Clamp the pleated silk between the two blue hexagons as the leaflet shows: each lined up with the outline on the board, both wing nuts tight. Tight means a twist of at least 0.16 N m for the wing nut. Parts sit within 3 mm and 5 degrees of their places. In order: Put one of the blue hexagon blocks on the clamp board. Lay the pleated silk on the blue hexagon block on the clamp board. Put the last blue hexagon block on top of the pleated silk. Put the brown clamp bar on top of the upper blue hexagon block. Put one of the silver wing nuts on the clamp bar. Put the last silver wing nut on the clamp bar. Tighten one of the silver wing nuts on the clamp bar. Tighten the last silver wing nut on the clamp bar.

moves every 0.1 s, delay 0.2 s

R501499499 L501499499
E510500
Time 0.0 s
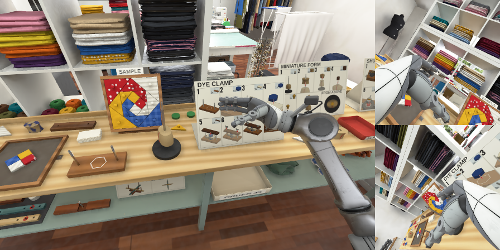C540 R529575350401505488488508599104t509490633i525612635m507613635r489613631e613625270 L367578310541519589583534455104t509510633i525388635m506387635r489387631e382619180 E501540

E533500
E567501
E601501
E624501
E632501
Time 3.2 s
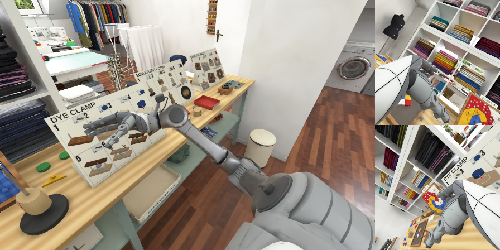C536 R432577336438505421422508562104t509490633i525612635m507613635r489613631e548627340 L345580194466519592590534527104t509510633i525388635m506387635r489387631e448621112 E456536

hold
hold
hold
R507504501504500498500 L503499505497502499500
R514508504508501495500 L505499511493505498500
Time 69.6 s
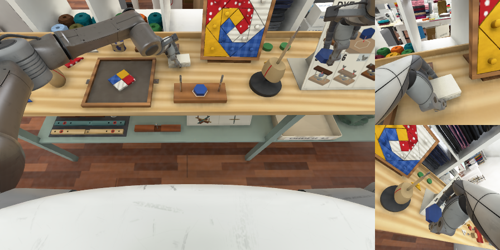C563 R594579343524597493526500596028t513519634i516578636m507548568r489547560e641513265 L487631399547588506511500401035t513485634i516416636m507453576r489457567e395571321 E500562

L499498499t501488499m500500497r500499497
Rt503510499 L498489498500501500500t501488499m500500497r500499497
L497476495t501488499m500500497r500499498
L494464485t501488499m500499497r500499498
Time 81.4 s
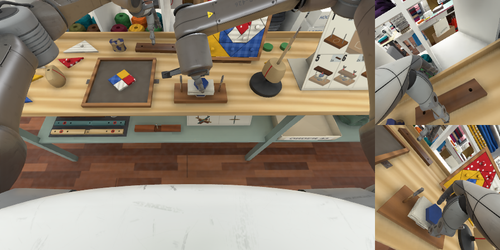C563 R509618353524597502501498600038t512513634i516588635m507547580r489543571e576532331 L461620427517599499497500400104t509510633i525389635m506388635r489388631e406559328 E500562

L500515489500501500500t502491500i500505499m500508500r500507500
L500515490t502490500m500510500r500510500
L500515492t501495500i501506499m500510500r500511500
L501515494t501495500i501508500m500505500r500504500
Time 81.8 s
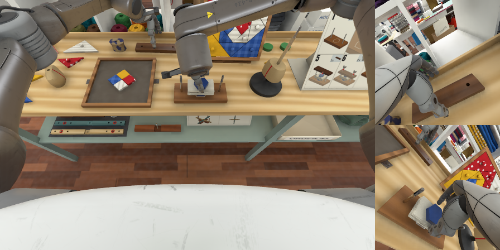C563 R509618353524597502501498600038t512513634i516588635m507547580r489543571e576532331 L461625424517599499496500400084t511498634i524398636m506399635r489398632e403562327 E500562

L501514496t501496500i500504500m500505500r500504500
L501510498t501496500i500504500r500503500
Lt500496500m500501500
L501500498t500488500i500508500m500504500
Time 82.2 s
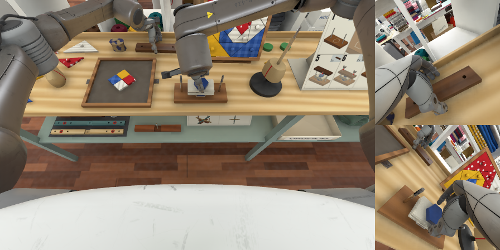C563 R509618353524597502501498600038t512513634i516588635m507547580r489543571e576532331 L461632422517598499496500400070t512492634i525405636m506407635r489406632e403565326 E500562

L500499498t500499500i500501500m501500500
Lt500499500i500503500m500503500r500503500
Lt500499500i500504500m500506500r500507500
Lt501493500i500509500m500509500r500510500
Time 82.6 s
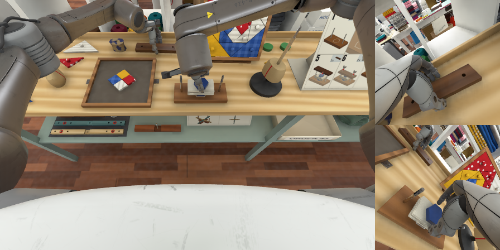C563 R509618353524597502501498600038t512513634i516588635m507547580r489543571e576532331 L461632422517598499496500400058t513484634i525411636m506410635r489408632e403565326 E500562

Lt502490500i500511500m500511500r500511500
Lt501494500i500511500m500511500r500511500
Lt500495499i500503499m500500499r500501500
Lt501481496i499507498m500501499r500503499
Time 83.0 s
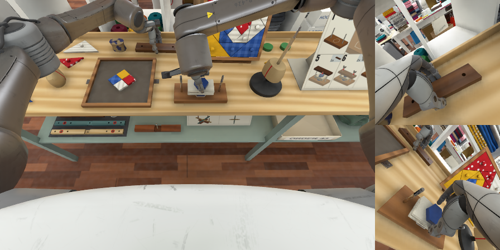C563 R509618353524597502501498600038t512513634i516588635m507547580r489543571e576532331 L461632422517598499496500400048t513482634i525418636m507418635r489418632e403565326 E500562

Lt503468492i499512497m500503498
Lt503469492i498515497m500507498r500505499
Lt503468492i498518496m500510498
Lt503469492
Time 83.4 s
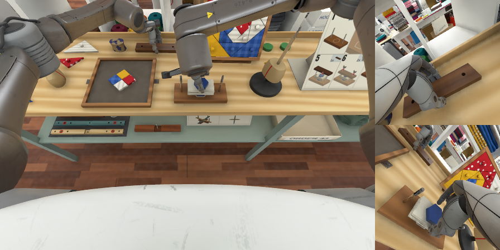C563 R509618353524597502501498600038t512513634i516588635m507547580r489543571e576532331 L461633422517598499496500400045t514480634i525419635m507418635r489419632e403565326 E500562

Lt503469492
Lt502469492i499518496
Lt502469492
Lt502469492
L500498498t502469491
Lt502468491
Lt502468492
Lt502469492
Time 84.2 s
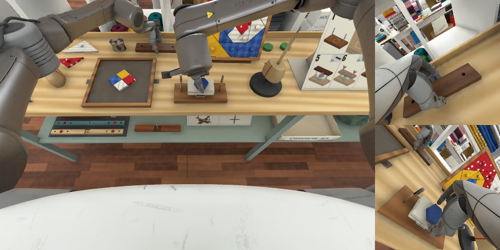C563 R509618353524597502501498600038t512513634i516588635m507547580r489543571e576532331 L461633422517599499496500400044t514480634i525420635m507419635r489419632e403565326 E500562

Lt502469491
R501497499 L500496498t502468491
R501488498500499502500 L500486496t502468491m499509498
R503479496500498504500 L501474491t502469491
R508477492499497509500 L503464478500501500500t502469491e482484495
R512482487498495514500 L506462465500502500500t502469491
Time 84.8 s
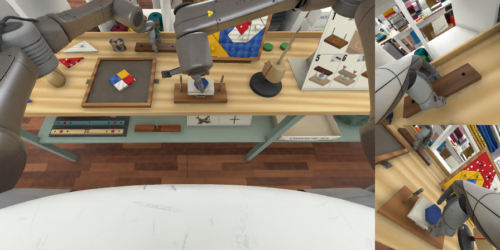C563 R509616352523597502501498600038t512513634i516588635m507547580r489543572e577531331 L461631422517598499496500400044t514480634i525419635m507419635r489419632e402564326 E500562

R515485485497493517500 L510464458500502500500t502469491
R516487484497493518500 L515468455499502500500t502469491
R517487484497493519500 L521472454499502500500t502469491
R516488484496493519500 L526475454t502469491
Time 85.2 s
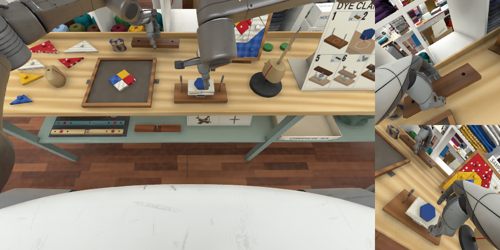C563 R513608348503600500493500600038t512513634i516588635m507547580r489543572e598528323 L463616408517598500494501400044t514480634i525419635m506419635r489419632e390553321 E500562

R517488483496494519500 L530479455t502469491
R518489481496494519500 L533481456t502469491
R520489479496494520500 L535484457t502469491
R522489477496494520500 L537485458t501469491
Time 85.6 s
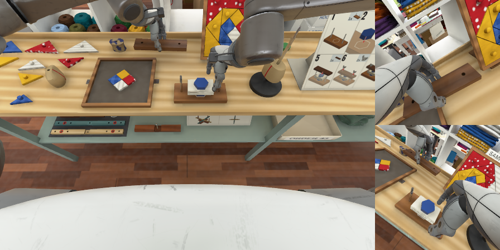C563 R517604342481598495484502599038t512513634i516588635m507547580r489543572e614529312 L472607392518598500493502400044t514480634i525419635m506419635r489419632e387548320 E500562

R525489474497495519500 L539487459499499500500t501469491
R526489472497496518500 L540488460499498500500t501469491
R523492475497497514500 L540490460499498501500t501469491
R518495481498498510500 L540492460499498501500t501469491
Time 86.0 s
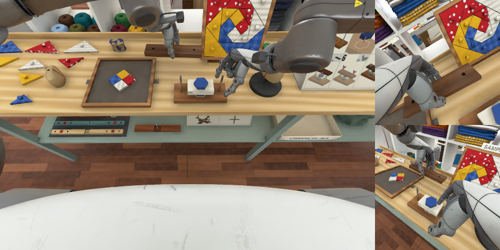C563 R525599333457590489476501597038t512513634i516588635m507547580r489543572e633530292 L486601376518598500494501400044t514480634i525419635m506419635r489419632e392544323 E500562

R509498489 L538497462499498500500t501469491
L534501465499498500500t501469491
L524506474500498500500t501469491
L513509483t501469491
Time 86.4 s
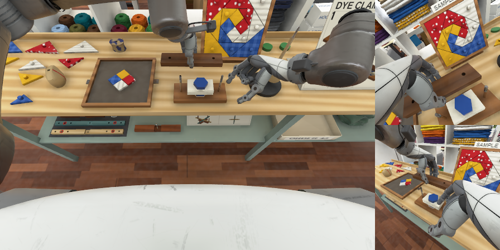C562 R532596325445582485473499596038t512513634i516588635m507547580r489543572e641528276 L502599360517598500497501400044t514480634i525419635m506419635r489419632e405542330 E500562

L505507491t501469491
Lt501469491
Lt501469491
L499499499t501469491
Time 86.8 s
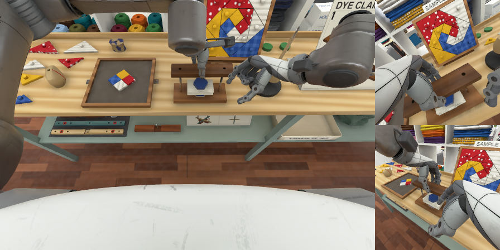C562 R532597325445582485473500596038t512513634i516588635m507547580r489543572e641528275 L510602352517598501499501400044t514480634i525419635m506419635r489419632e413544332 E500562

R499500499 Lt501469491m500510497
Lt500469491
R498500499 L498499499t500469491
L497500499t500469491
R497499498 Lt500469491
Lt500469491
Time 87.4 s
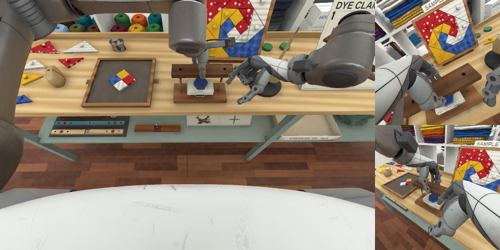C562 R532597325445582485473500596038t512513634i516588635m507547580r489543572e641528276 L510602353517598500499501400044t514480634i525419635m506419635r489419632e414544332 E500562

Lt500469491
R499500499 Lt500469491
L500500499t500469491
L500503499t500469491
L499505499500500501500t500469491
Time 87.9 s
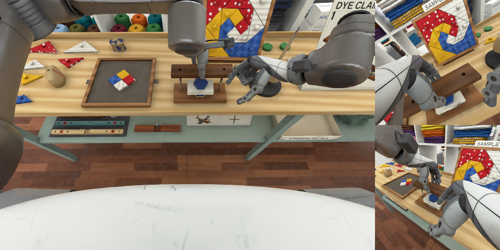C562 R531597325445582485473500596038t512513634i516588635m507547580r489543572e641528276 L509602353517598500499501400044t514480634i525419635m506419635r489419632e413544332 E500562

L499504499t500469491
L499503499t500469491
L499503499t500469491
L499503498t500469491
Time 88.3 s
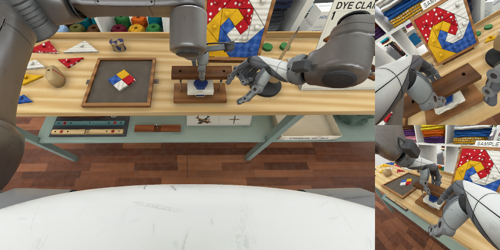C562 R531597325445582485473500596038t512513634i516588635m507547580r489543572e641528276 L510604353516599500499500400044t514480634i525419635m506419635r489419632e414545332 E500562

L499502498t500469491
L499502499t500469491
L499502499t500469491
Lt500469491
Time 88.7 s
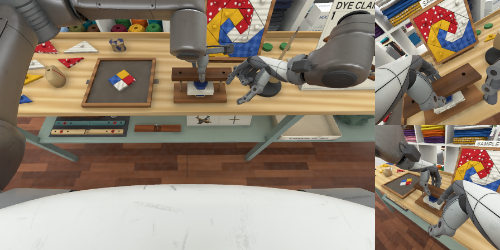C562 R531597325445582485473500596038t512513634i516588635m507547580r489543572e641528276 L510606352516599500499500400044t514480634i525419635m506419635r489419632e414546332 E500562

L498500499t499469491
Lt499469491
Lt499469491
Lt499469491
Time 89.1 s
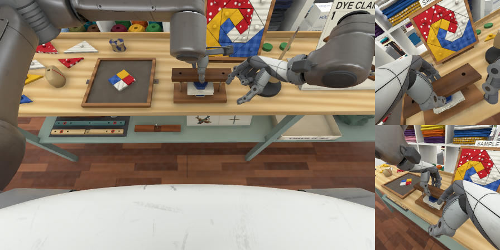C562 R531597325445582485473500596038t512513634i516588635m507547580r489543572e641528276 L509607353516599500499500400044t514480634i525419635m506419635r489419632e414546332 E500562

L499503499t499469491
L499511499t499469491
L499516499501500499500t499469491
L499517498t499469491
L500512498t499469491
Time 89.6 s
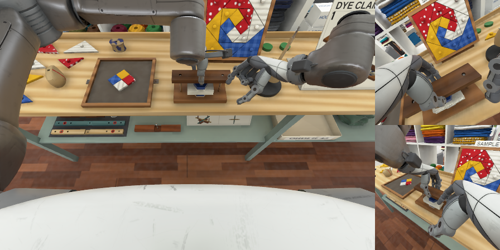C562 R531597325445582485473500596038t512513634i516588635m507547580r489543572e641528276 L509611353517599501499501400044t514480634i525419635m506419635r489419632e414549332 E500562

L500506498t499469491
Lt499484497i499509499m500505499r500503499
L499500499t500500501i500501500m500501500r500500501
Lt500501500i500499500m500499500r500499500
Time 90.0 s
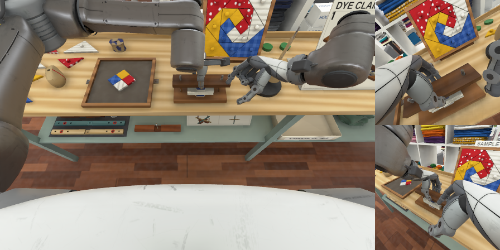C562 R531597325445582485473500596038t512513634i516588635m507547580r489543572e641528276 L510614353517599501499501400045t514480634i525419635m506419635r489419632e414551332 E500562

Lr500499500
Lt500499499i500499500m500499500r500498500
Lt500500499i500499500m500498500r500498500
Lt499504500i500495500m500495500r500495500
Lt499508500i500492500m500492500r500492499
Lt499506500m500494500
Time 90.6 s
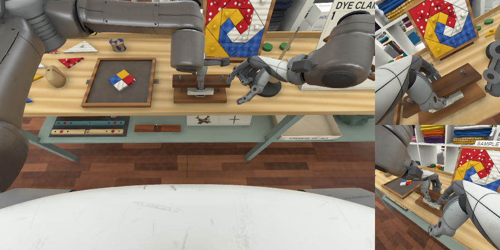C562 R531597325445582485473500596038t512513634i516588635m507547580r489543572e641528276 L510614353517599501499501400050t513483633i525417635m506417635r489417632e414551332 E500562

Lt500502500i500497500m500497500r500497500
hold
hold
hold
